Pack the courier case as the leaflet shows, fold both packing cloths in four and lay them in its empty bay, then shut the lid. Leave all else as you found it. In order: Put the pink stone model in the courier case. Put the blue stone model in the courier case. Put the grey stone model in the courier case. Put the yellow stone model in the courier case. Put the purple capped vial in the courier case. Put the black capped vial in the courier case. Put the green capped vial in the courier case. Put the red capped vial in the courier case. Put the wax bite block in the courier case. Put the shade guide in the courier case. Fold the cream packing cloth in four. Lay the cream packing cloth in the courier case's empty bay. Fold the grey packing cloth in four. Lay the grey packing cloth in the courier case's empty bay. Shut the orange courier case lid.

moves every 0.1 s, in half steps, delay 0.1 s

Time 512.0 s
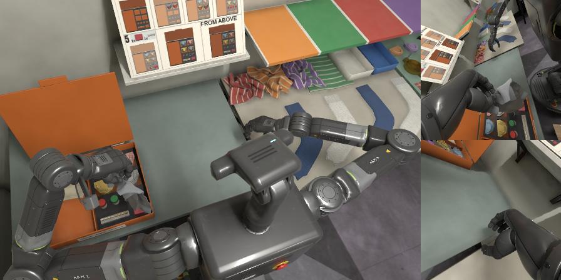C559 R562750403491599505413490548045t515517625i521577625m504577625r487578622l472579609e660693364 L452694332503600503426504432000t516458621i521443624m504446624r488448622l472446609e405705274

hold
hold
hold
hold
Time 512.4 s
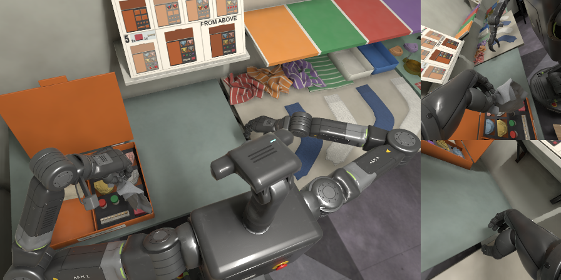C559 R562750403491599505413490548045t515517625i521577625m504577625r487578622l472579609e660693364 L452694332503600503426504432000t516458621i521443624m504446624r488448622l472446609e405705274

hold
L514500527500502500500e496494526
L531500552500506500500e495492568
L540500565500508502500
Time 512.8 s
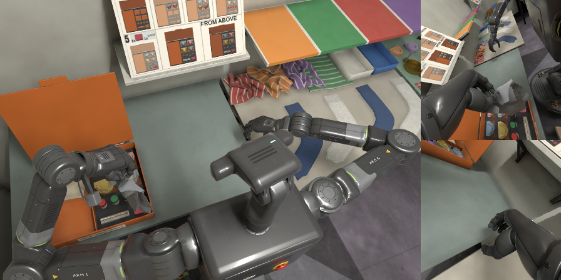C559 R562750403491599505413490548045t515517625i521577625m504577625r487578622l472579609e660693364 L454694335503600503426504433000t516458621i521443624m504446624r488448622l472446609e404704276

L542502567500506502500
L542504567500506502500
L538504565500506500500
L536502563500508500500
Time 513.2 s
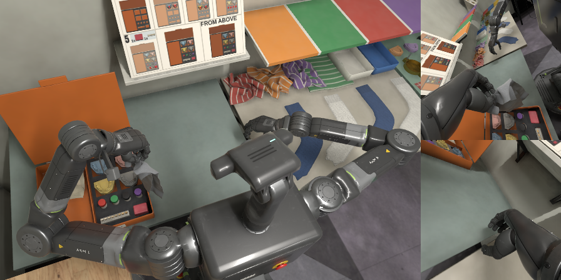C559 R562750403491599505413490548045t515517625i521577625m504577625r487578622l472579609e660693364 L462695349501600502422502437000t516458621i521443624m504446624r488448622l472446609e405705297

L536500561500508500500
L540498559502506500500
L542498557502506500500
L545502551500508500500
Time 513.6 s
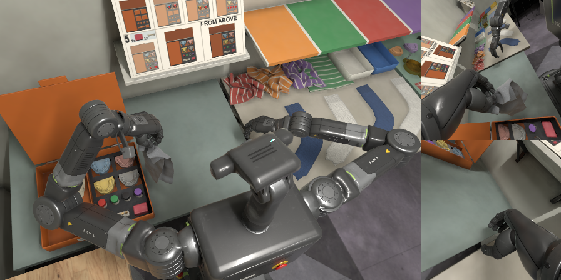C559 R562750403491599505413490548045t515517625i521577625m504577625r487578622l472579609e660693364 L470695362501600501419502441000t516458621i521443624m504446624r488448622l472446609e410705314

L547506545500510500500
L549510543502512500500
L549510541502512498500
L549510539502510498500
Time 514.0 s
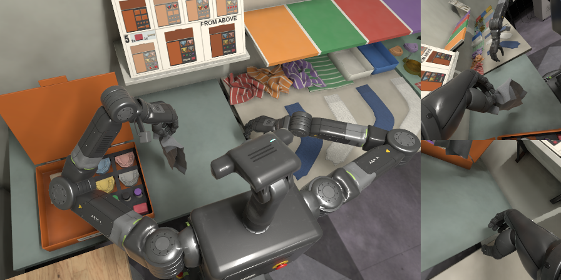C559 R562750403491599505413490548045t515517625i521577625m504577625r487578622l472579609e660693364 L480697373501600501414502448000t516458621i521443624m504446624r488448622l472446609e417704327

L547510539502510500500
L547510541502510500500
L549508541500512498500
L549508541500512498500
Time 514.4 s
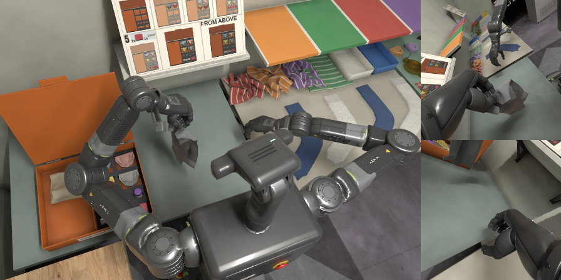C559 R562750403491599505413490548045t515517625i521577625m504577625r487578622l472579609e660693364 L491699382502600501411502455000t516458621i521443624m504446624r488448622l472446609e424705337

L551510542502510500500
L550510537502510500500
L546512531502508500500
L543516523500508498500
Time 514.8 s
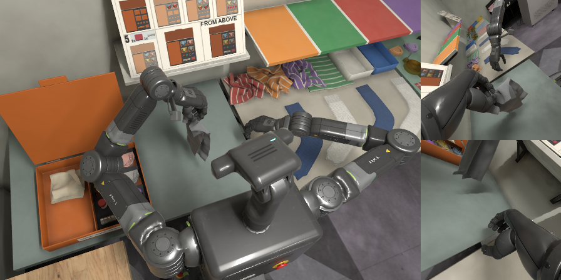C559 R562750403491599505413490548045t515517625i521577625m504577625r487578622l472579609e660693364 L502702391502600501407502462000t516458621i521443625m504446624r488448622l472446609e433705346

L539518517500508498500
L537518515500506500500
L539518517502506500500
L541518519502506500500
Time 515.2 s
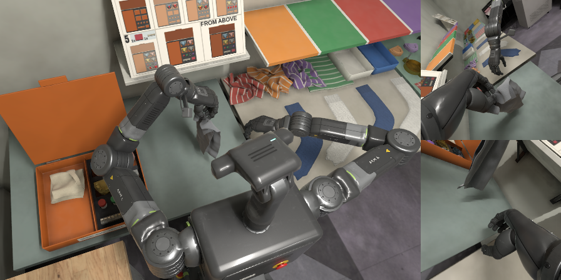C559 R562750403491599505413490548045t515517625i521577625m504577625r487578622l472579609e660693364 L511706396502600501406502467000t516458621i521443624m504446624r488448622l472446609e440706350

L541520517500506500500
L535518514500506498500
L529516512502504498500
L520514507502504500500
